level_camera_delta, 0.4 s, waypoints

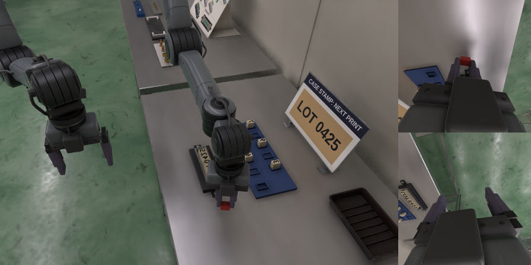R -259 505 459, 0 100 0, -97 0 -26, 94. L 66 637 449, 0 100 0, -99 0 10, 23. Base. Camera 712, 0 67 74, 100 0 0

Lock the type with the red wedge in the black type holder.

R500500500 L486477559500487501492
